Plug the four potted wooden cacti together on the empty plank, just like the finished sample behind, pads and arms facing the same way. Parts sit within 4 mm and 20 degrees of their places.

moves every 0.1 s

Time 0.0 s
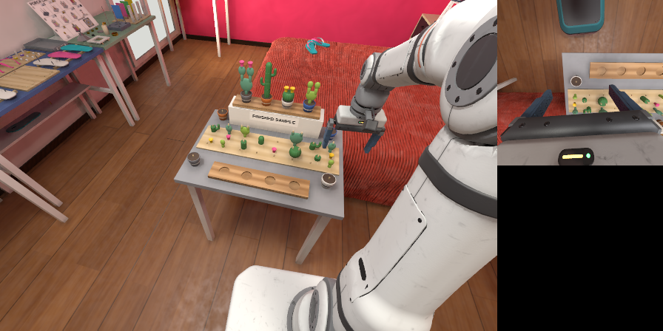C550 R571619364499600502401499511110e551518284

hold
B500500503
B500500510
B500500521
B500500535
R499500500 B500500549
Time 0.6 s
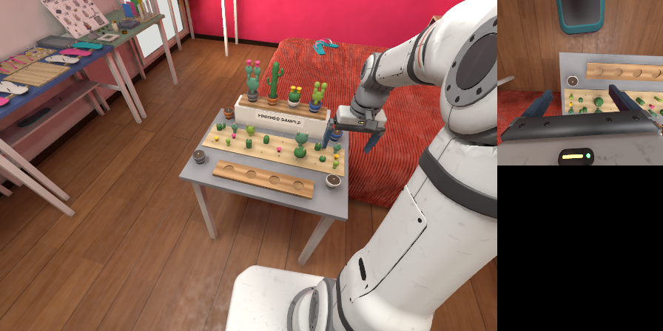C550 R571619364499600502401499512110e551518284

B500501561
R499500500 B501501574
B501502585
R499500500 B501503595
R499499500 B501504603
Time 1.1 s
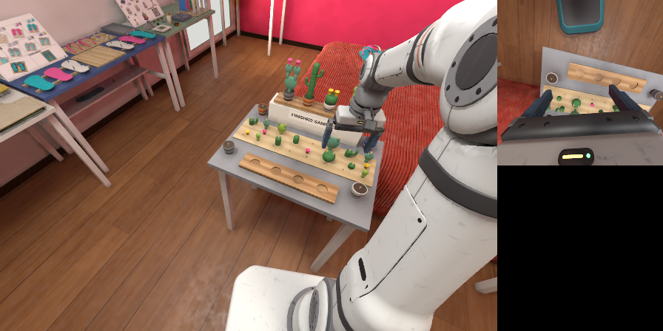C550 R571619365499600502401499512110e552518284

B501505609
R499500501500499500500 B501505613
B501507614
B501510611
B501510612
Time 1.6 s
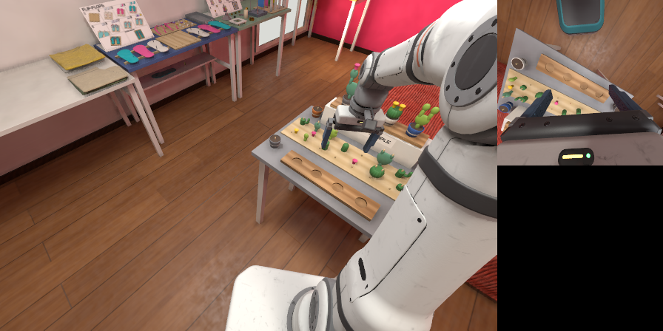C550 R571619364499600502401499511110e552518283

B500510613
B503514604
B505515594
B503513585
B504515575
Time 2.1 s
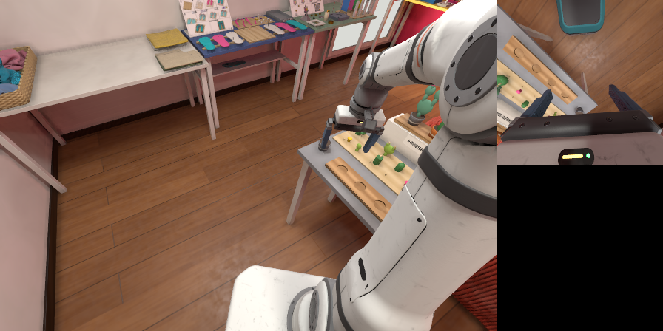C550 R570619365499600503401498511110e551519285

R499500500 B505518554
B501515538
R505498495 B500515534
R501499498500501500500 B499517522
R498502503 B499517513
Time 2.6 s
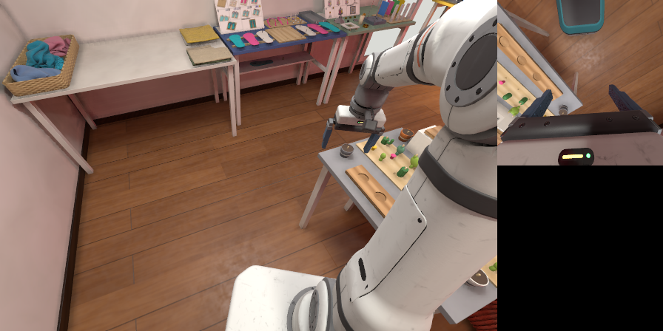C550 R571620364499600502401499511110e551518283

B503517508
R502499499 B510518503
B518517495
B526516486
R502500500 B532515483
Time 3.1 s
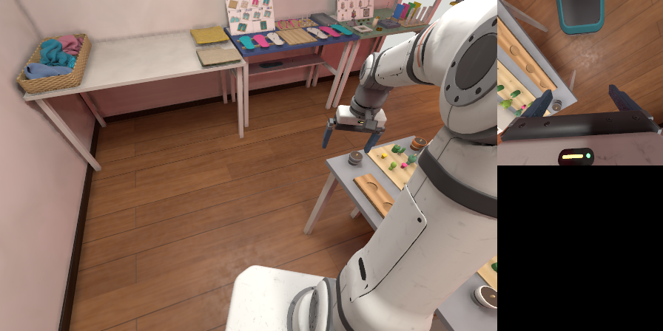C550 R571619365499600502401499512110e550518282

B537515482
B542514482
B546513482
B548513482
B548512482
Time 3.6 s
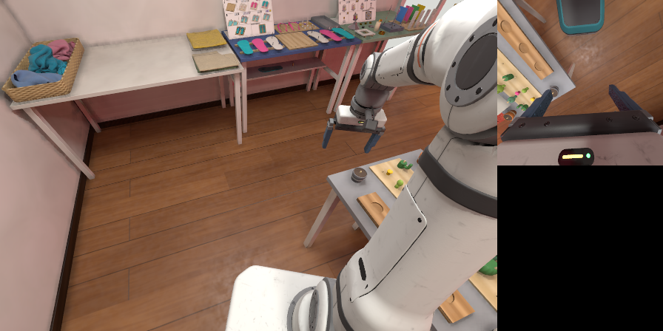C550 R571619364499600502401499512110e550518281

B548511482
B546511481
B542510481
B537510481
B532509481
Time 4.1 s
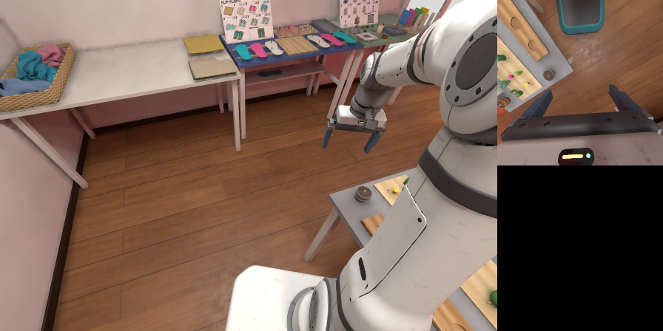C550 R571619364499600502401499512110e551518282

B525509481
B517509481
B509509481
B502509479
B499508476
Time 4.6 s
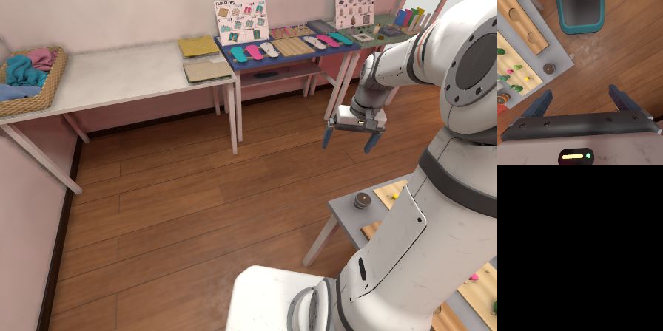C550 R571619364499600502401499512110e551518284

B498508471
B498508462
R501500500 B497507452
B497507441
R501500500 B497506431
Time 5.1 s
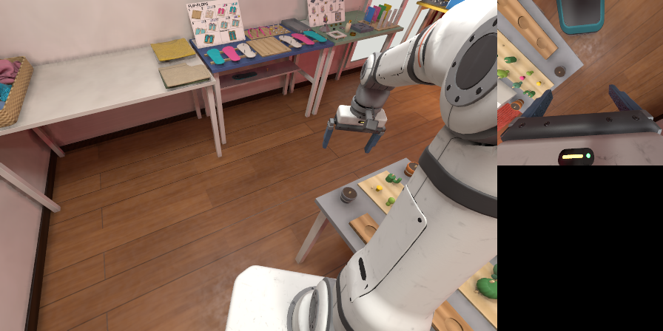C550 R572619364499600502401499512110e550518284

B497506421
R501500499 B498505411
B499504403
B500504394
B499504388
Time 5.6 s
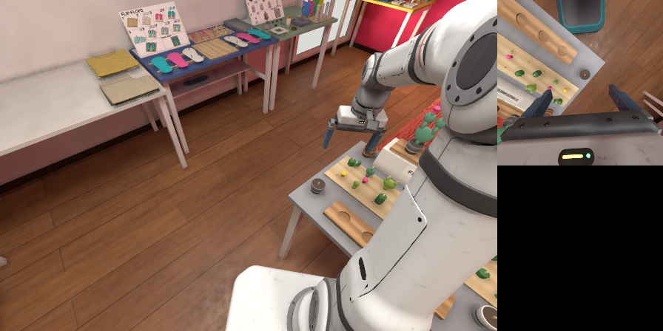C550 R572619364499600502401499512110e550519284

B500501385
R501500500500501500500 B501500382
R502500500 B501500382
B501499383
B503495388
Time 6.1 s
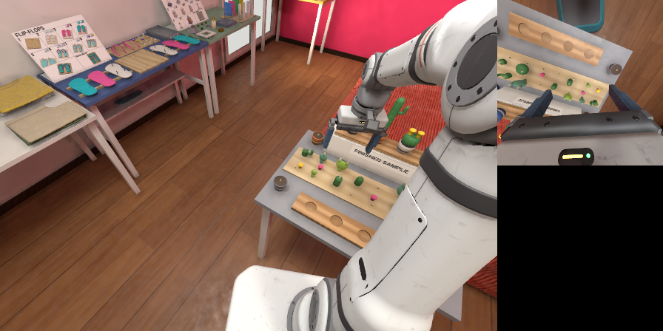C550 R573619364499600502401499512110e550518284

B503495391
R500501501 B500498397
B501494408
B501490423
R503502503 B499492429
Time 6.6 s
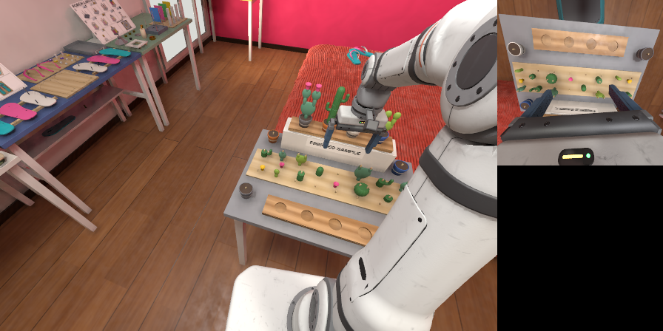C550 R572620364499600502401499512110e549519283

B499491438
B501488453
R503502502500499500500 B500488466
R497500500 B499489477
hold
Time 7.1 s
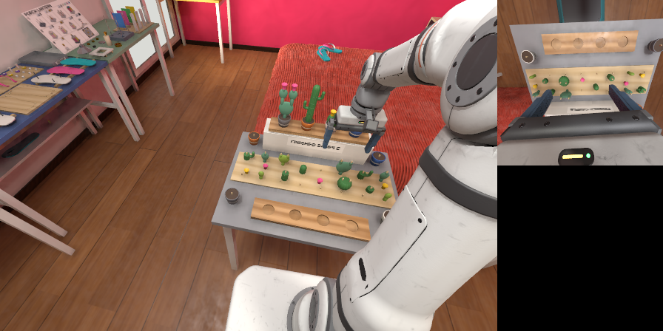C550 R572619364499600502401499511110e551518284

R501501501
hold
R498499499
hold
hold
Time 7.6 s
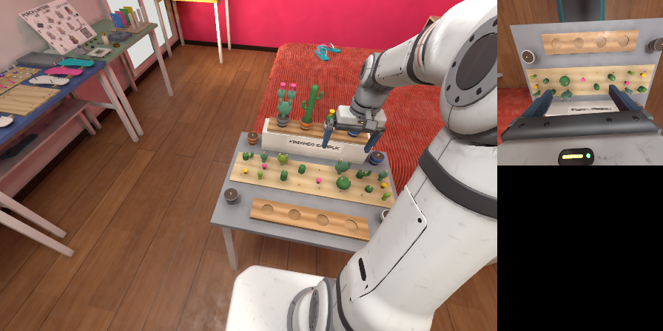C550 R571619364499600502401499511110e551518284

hold
hold
hold
R503502499500501500475 B500500500
R506504496500502500500
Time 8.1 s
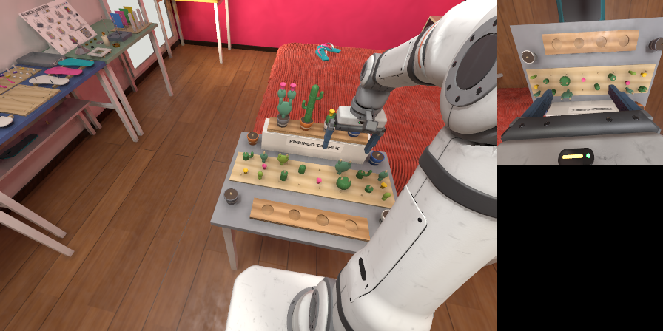C550 R572620364499600502401499512104e551518284

R512506494500503500500
R517508491500504500500
R524511488500506500500
R530514486500507500500
R535517483500508500500
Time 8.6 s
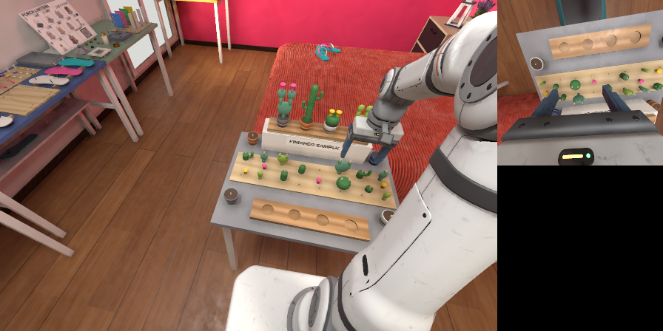C550 R584626358499600503403499522085e554519284

R538519482500509500500
R540518483500510499500
R540517484500509499500
R539517484500509499500
R539517483500510500500
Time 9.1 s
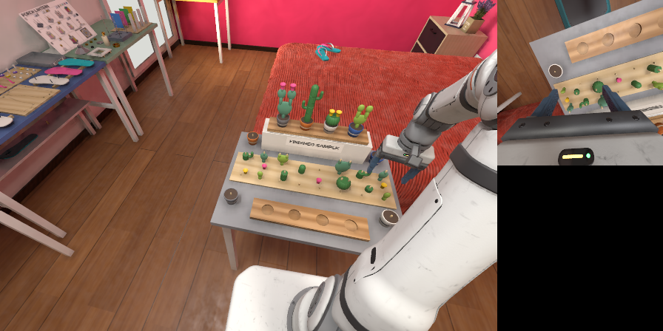C550 R606635350500600503408499539085e563521287

R539520482500510500500
R539525483500509499500
R534531486499509499500
R528535489499509499500
R518536492500509499500
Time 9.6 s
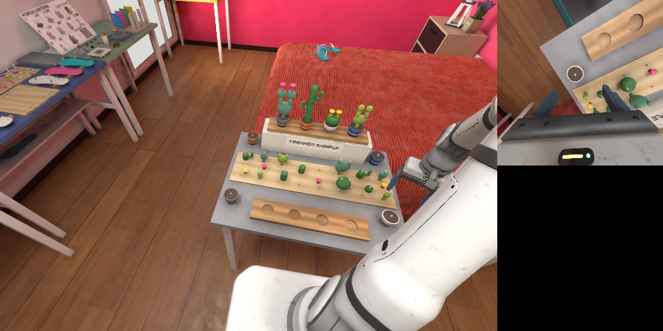C550 R623651342500600502416499554085e576526292

R510534494500508500500
R505529496500506500500
R503525497500505499500
R502518498500504499500
R501512499
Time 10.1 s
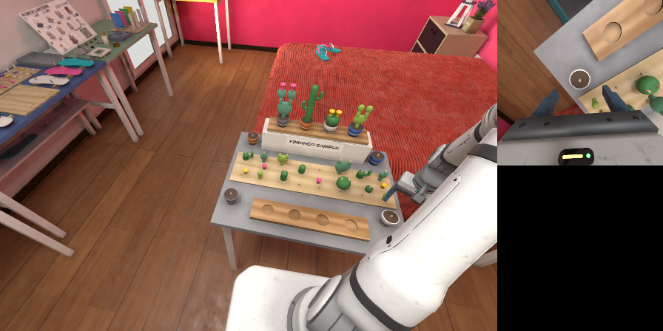C550 R626665341501600502422499563085e584532299

hold
R500502500
hold
hold
R500502500500500500485
R500505500
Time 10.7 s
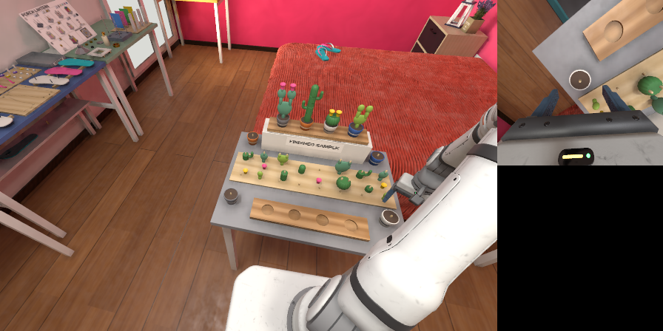C550 R626666341501600502422499563083e585533299

R500509499
R501513499
R501518499
R501523500
R501525500
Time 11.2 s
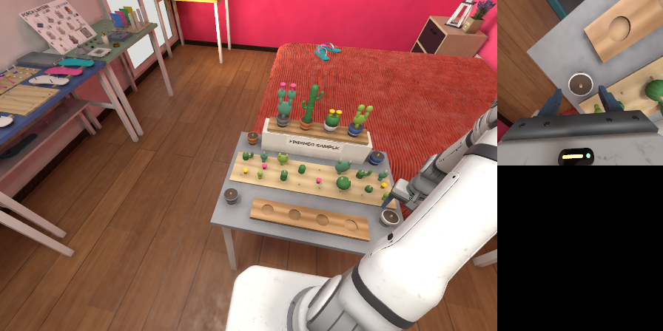C550 R626674340501600502422499563070e590538303

R501525500
R501521500
R500516499
R500510499
R500506500
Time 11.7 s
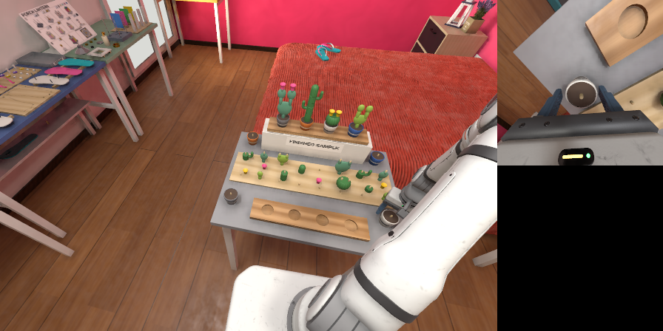C550 R627684340501600502422499563070e594543308

hold
hold
hold
R500500499500500500492
hold
hold
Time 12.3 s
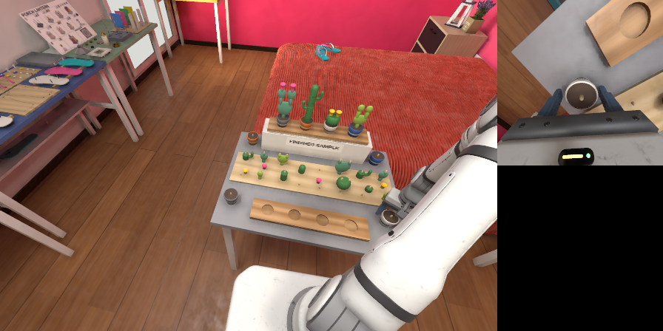C550 R627685340501600502422499563069e595544308

hold
R500499500500500500492
hold
R500500500500500500492
hold
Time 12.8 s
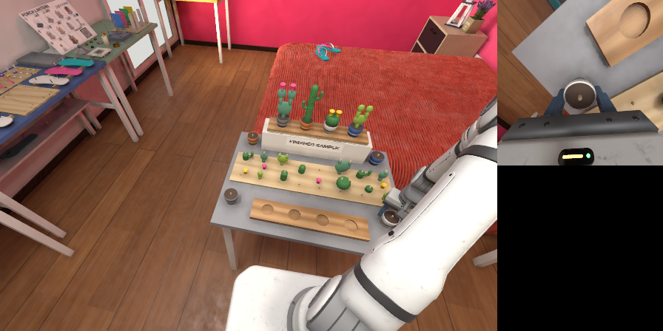C550 R627685340501600502422499563055e595544308

R500500500500500500492
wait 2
R500496500
R499491500
R498484499
R496478499
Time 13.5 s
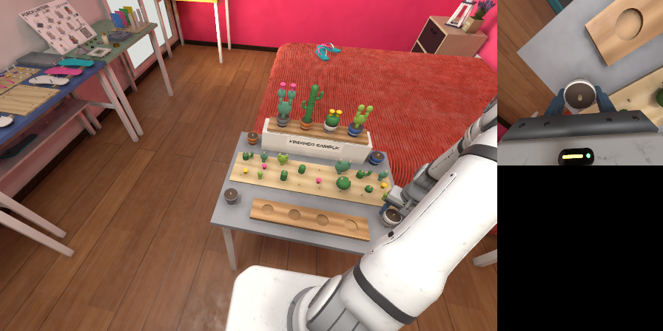C550 R626680340501600502422499563055e593542306

R487476499500498500500
R476479500500495500500
R464487501500492500500
R457494501500490501500
R454499500500488501500
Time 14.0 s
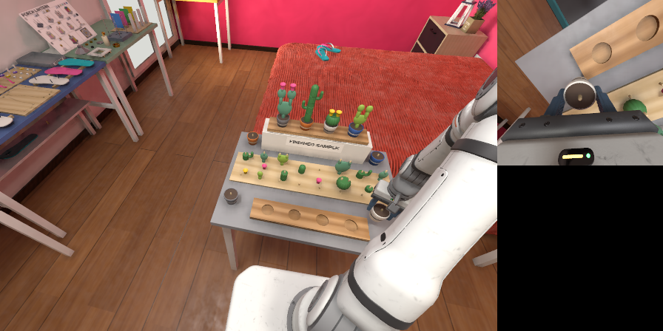C550 R609673340501600502415499552055e582533303

R453501500500488501500
R452500501500488500500
R452499501500488500500
R453498500500488501500
R455499500500488501500
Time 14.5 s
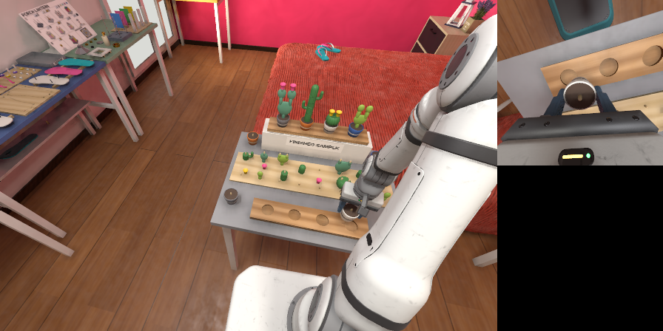C550 R584673340500600502405500532055e568529304

R458501501500489501500
R462504501500491501500
R472508501500495501500
R481512501
R490512500
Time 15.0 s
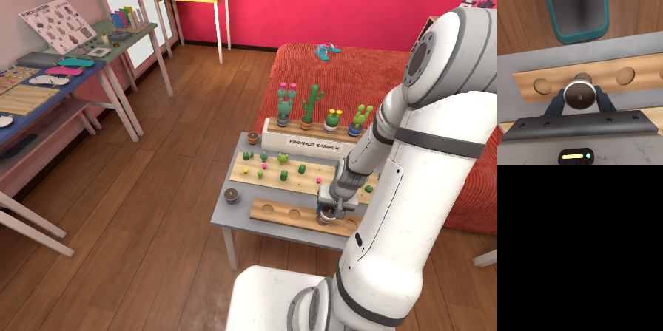C550 R568677340499600502402499521055e560529308

R496509499
hold
R501501500
hold
R500500500
hold
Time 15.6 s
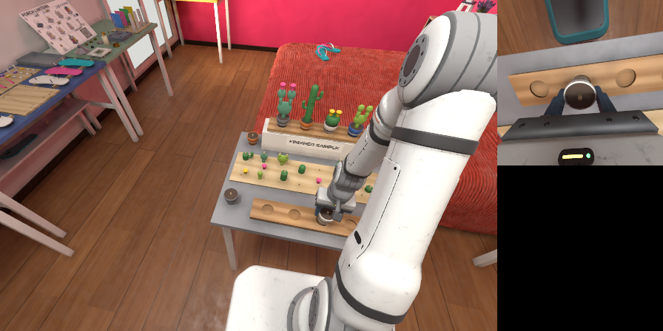C550 R568679340499600502402499521055e560531311

R498501501
R498503502
R498504501
R498505500
R498505500
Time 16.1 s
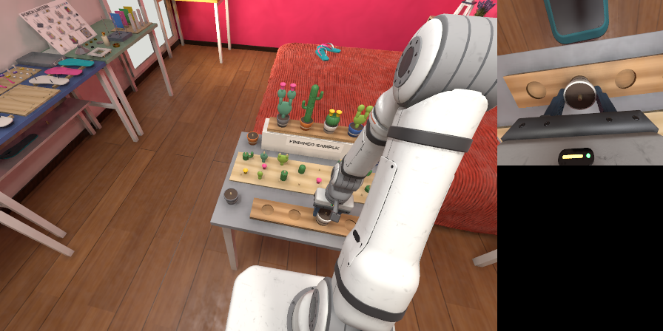C550 R567681340499600502402499521055e560532313

R499504501
R499503501
R499504500
R499504500
R499503500
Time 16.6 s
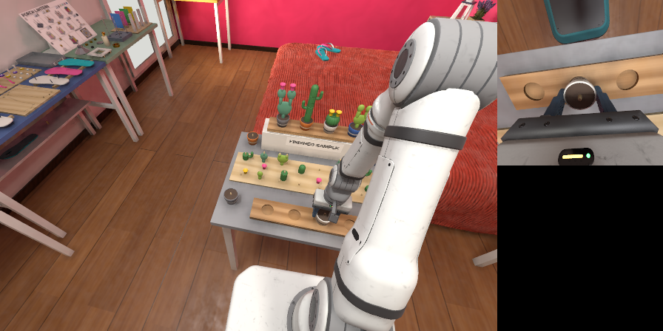C550 R567683341500600502402499521055e560534315

R498502500
hold
hold
R498502500500499500520
hold
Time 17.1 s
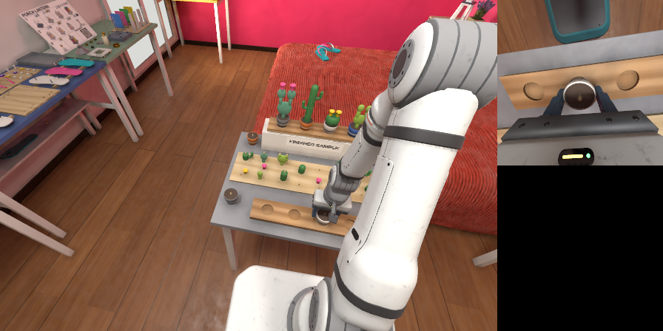C550 R567683341500600502402500520062e560534315

hold
hold
hold
hold
hold
hold
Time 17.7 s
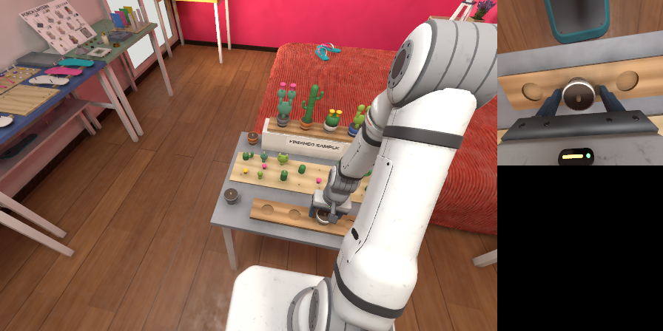C550 R566683341500600502402499520075e560534316

R500495500
R500490500
R500484499
R499478500
R496470500500499500500
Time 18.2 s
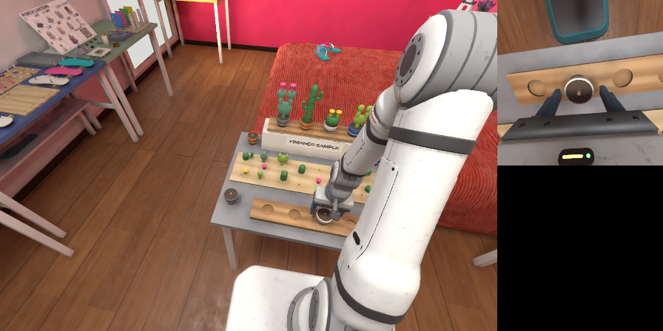C550 R566677341500600502402499520075e558530309

R490466501500497500500
R477469505500494500500
R465476510500491500500
R458486513500489500500
R457494515500489501500
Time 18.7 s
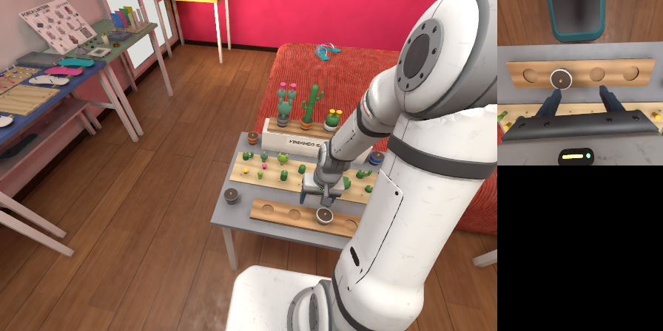C550 R553663344500600503400500508075e548523297

R455498514499489501500
R453497512499489501500
R453498511500489501500
R454499511500489501500
R454500512500489500500
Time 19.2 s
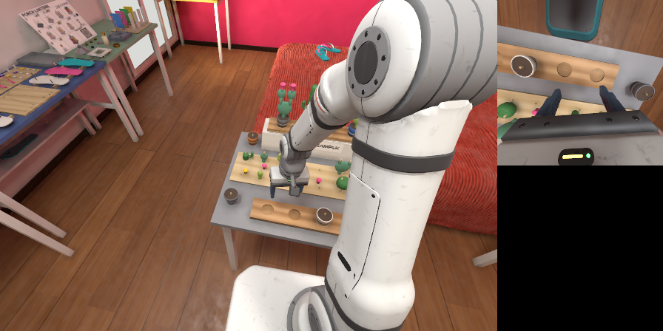C550 R528661350499600502401499488075e538524300

R453501513500490500500
R452501512500490501500
R452501512500489501500
R453504512500489501500
R454508512500490501500
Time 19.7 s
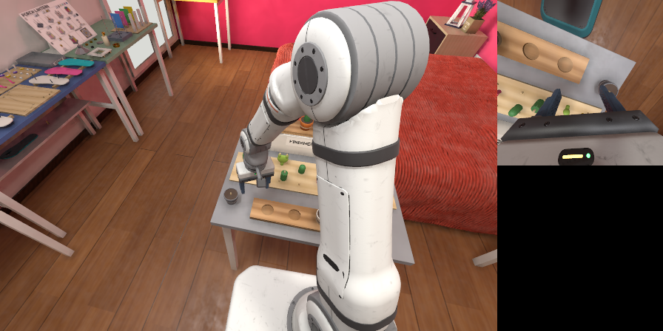C550 R503662356499600501405500469075e525528305

R459513511500491501500
R465518509500493501500
R473519508
R481517506
R488512504
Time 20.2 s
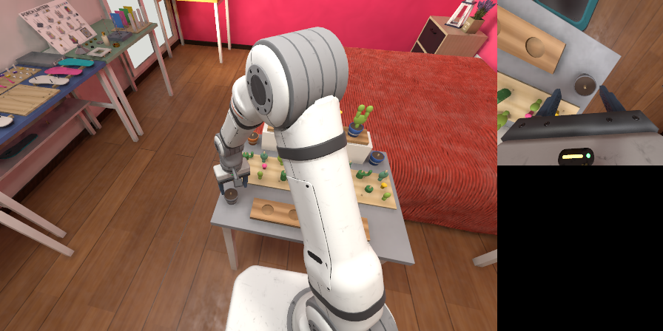C550 R486670361498600501409499459075e514536313

R492508503501500500500
hold
hold
hold
R500500500
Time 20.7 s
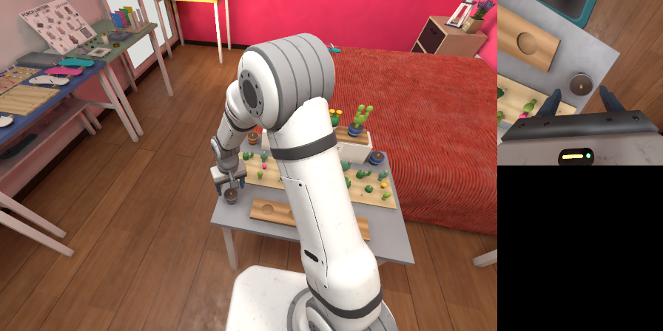C550 R484673362498600502409499459075e513538314

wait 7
R500501500500500500494
R500504500
R499508501
R499512501
R498517500
